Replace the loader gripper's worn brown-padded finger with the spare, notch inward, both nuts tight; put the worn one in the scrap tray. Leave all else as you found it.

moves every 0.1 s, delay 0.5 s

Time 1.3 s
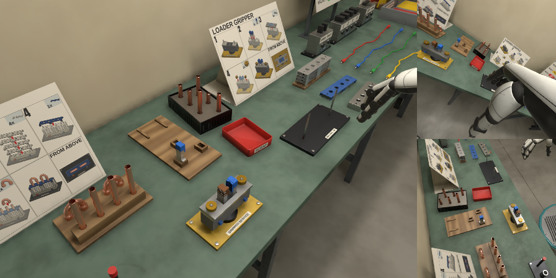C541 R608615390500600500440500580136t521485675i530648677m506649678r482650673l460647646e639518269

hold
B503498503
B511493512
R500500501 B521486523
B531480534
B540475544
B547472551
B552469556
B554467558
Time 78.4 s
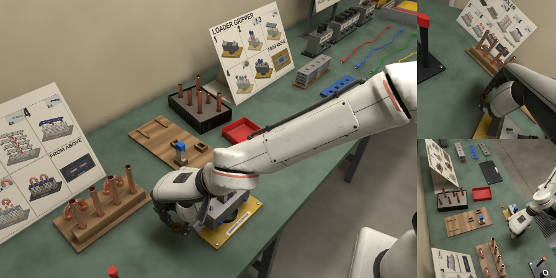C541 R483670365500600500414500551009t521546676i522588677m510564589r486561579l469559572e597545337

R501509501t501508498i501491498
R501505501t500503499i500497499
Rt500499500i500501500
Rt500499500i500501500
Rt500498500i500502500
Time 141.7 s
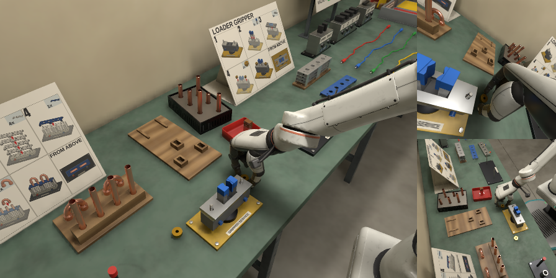C541 R529675411501600500442500582021t522537677i522596678m509562606r486557594l470556585e612543337

Rt500505500i500495500
Rt500504500i500494500
Rt500504500i500494500
Rt499504500i500493500
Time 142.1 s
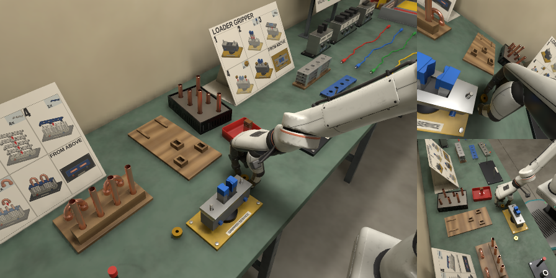C541 R529675411500600501442500582020t521537677i522595678m509562606r486557594l470556585e612543337

R501501499t500502499i501496499
R502496499t500506498i501492497m500500497r500500498l500500498
R502488500t501511497i502488496m500499495r500500496l501500496
R501476500500501500500t501513496i501488496r500500496
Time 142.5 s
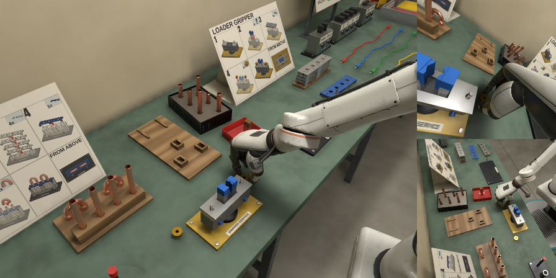C541 R529675411500600501442500582012t522544677i522591679m509562606r486557594l470556585e612543337

R501465499t502514496i502489497m500500495r500500496l501501496
R499456495m500500495r500500496l501501496
R497450490499499500500i502488497r500501496
R496454480t501512497m500500496r500501496l500501497
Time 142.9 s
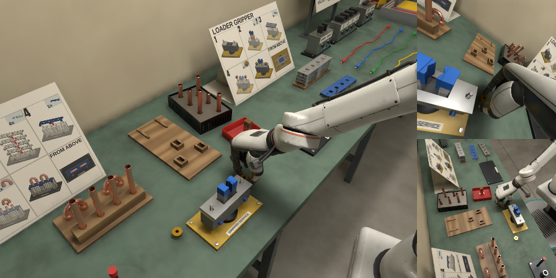C541 R529675411501600501442500582010t521544677i522588679m509562606r486557594l470556585e613543337

R495461471m500500496r500501496l500501497
R492479463
R491496462m500500496r499501497l500501497
R493509474
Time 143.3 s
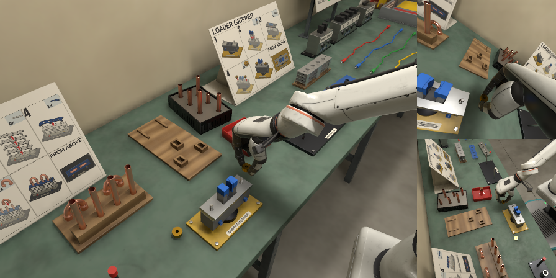C541 R530663411500600501443499582008t522545676i522587678m509562600r486557588l470556580e621543330

R496512489m500501497r499502498l500501498
R498509497
Rm500502498r500502498
hold
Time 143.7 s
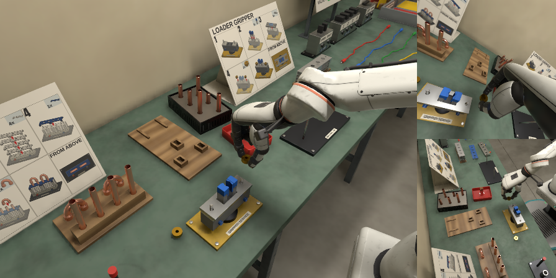C541 R527645401500600501443499582008t522545676i522588678m510562594r486558583l470558576e633545324

hold
R500501499
R499503499
R499504499
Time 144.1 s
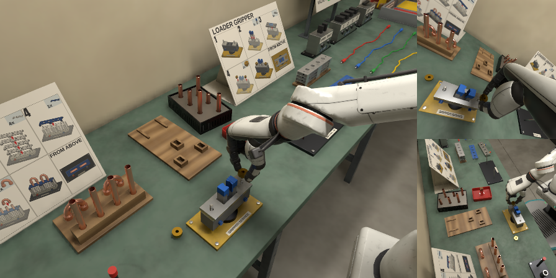C541 R524648392501600501443500582008t522545676i522588678m510562590r486559581l469559573e633545325

R499504500
R500506500
R500507500
R500506500
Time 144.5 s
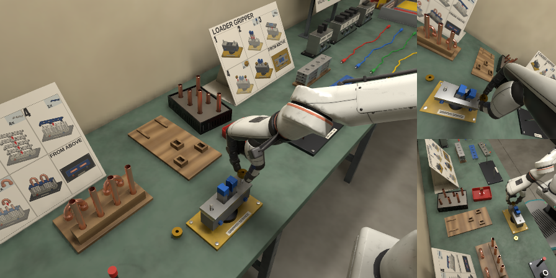C541 R524649391500600500443500582009t522545676i522588678m510564589r486560580l469559572e633545325

R500504500
R501503500
hold
R500500500
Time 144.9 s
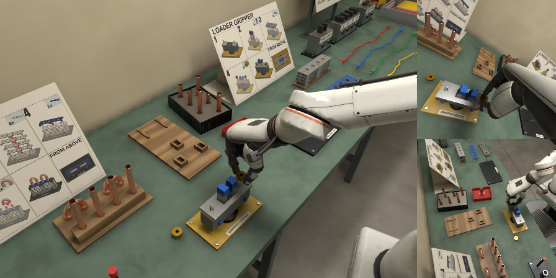C541 R524651391500600500442500582009t522545676i522588678m510564589r486560580l469559572e632544326

hold
Rt502509498i501491497
Rt501503499i501497499
Rt500499500i500501500
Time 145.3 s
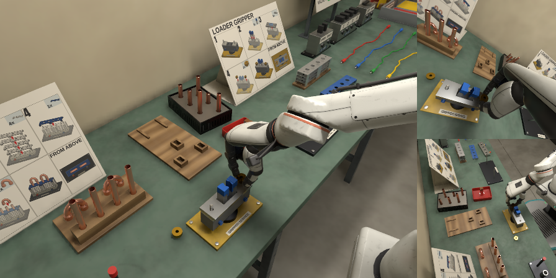C541 R523653391500600500442500582009t521545676i522588678m510564589r486560580l469559572e631544327

Rt500499500i500501500
Rt500498500i499502500
Rt500498500i499502500
Rt501495500i500506500m500499502r500499502l500499502
Rt501490500i500510500m500500503r500496504l500499504
Rt501489500i500511500m499498510r500498508l500498504
Rt500492500m499500508r500499506l501498508
Rm499500509r500500504
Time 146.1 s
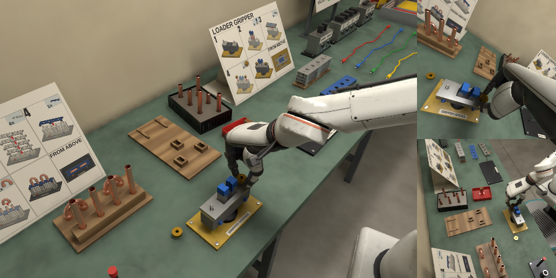C541 R523653391500600500442500582013t521543676i522590678m510564589r486560580l469559572e631544327

Rm500500507r500500503l501499506
Rm500499505r500500503
Rr500500503
R502500498m500500502r500500503
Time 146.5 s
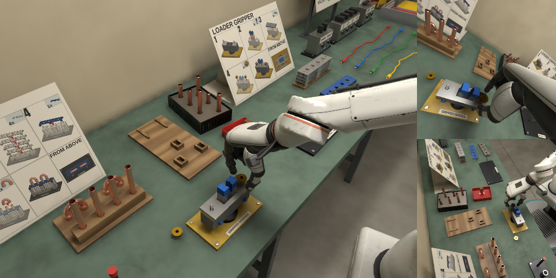C541 R523653391500600500442500582028t521532676i521601678m509562596r486557586l469557577e631544327

R509501490r500500503l501500501
R517501482
R524500483
R527501488i500494499
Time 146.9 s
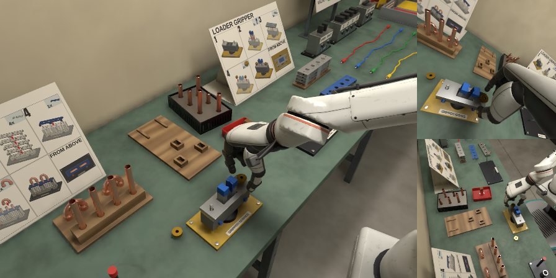C541 R523653391500600500442500582031t521530676i522603678m509562604r486557590l469556584e631544327

R523501489i501483498
R514500487i503478498
R498499488i503485498
R486500492i500498500
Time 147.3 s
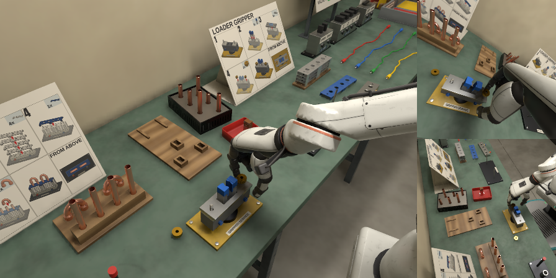C541 R527653387500600500443500582034t521530676i521609679m509562605r486557593l470556585e636545325

R476500499i499504501
R473500504
R478500509i499510502
R487501514i498515502
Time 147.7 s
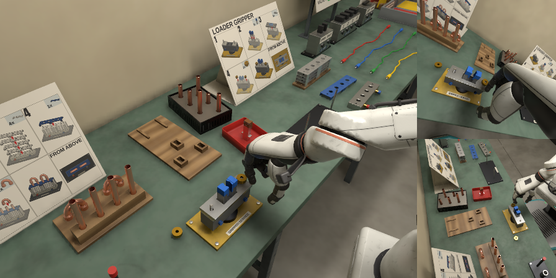C541 R536653382499600501443499582031t521530676i521602677m509562605r486557594l470556585e647549321

R502501514i498515502
R516500510i498511501
R527500504i498505501
R530501498i499496500
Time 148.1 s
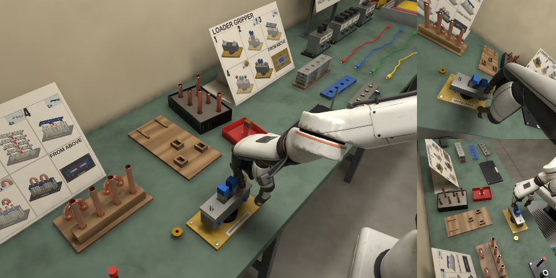C541 R526653380501600500443500582025t521530676i523592676m509562606r486557594l470556585e639546326

R525502491i500487499
R514501488i502482499
R498500488i503483499
R485500491i501492500
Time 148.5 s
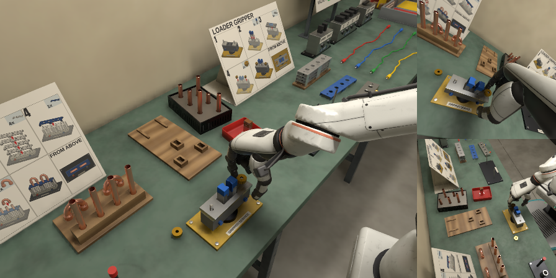C541 R527653385500600500442500581037t521530676i521616679m509562606r486557594l470556585e636545325

R476501498i500498500
R473500504
R477500509i499510501
R486500514i499515502
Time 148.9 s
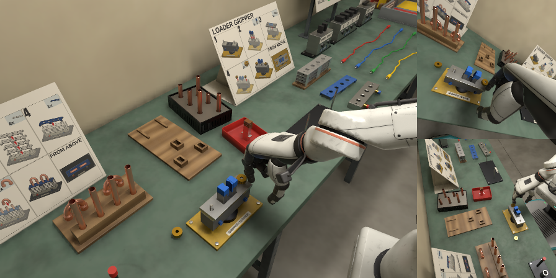C541 R535653381499600500443499582033t521530676i521606678m509562605r486557594l470556585e646549321

R502500514i499514502
R516499510i499509501
R526498503i499501500
R531499497
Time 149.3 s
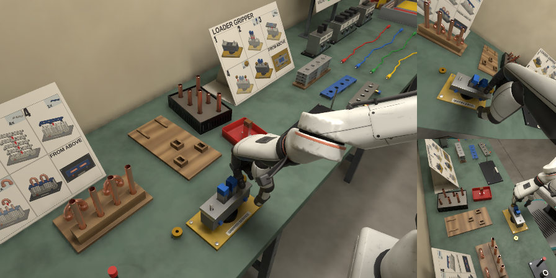C541 R526653380501600500443500582025t521530676i523592676m509562605r486557594l470556585e639546326

R527500491i499486499
R516501487i502479499
R498501487i503482499
R485501492i501494500
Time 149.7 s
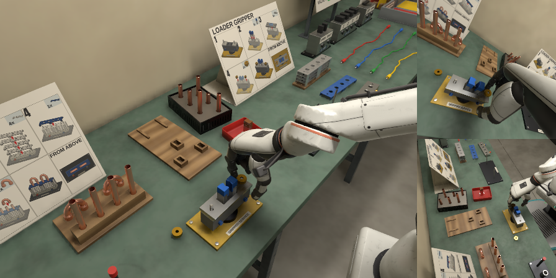C541 R526653385500600500442501581035t521530676i522611679m509562606r486557594l470556585e636545325

R476500499i500501500
R473499504
R478499508i499509501
R487500512i498514502
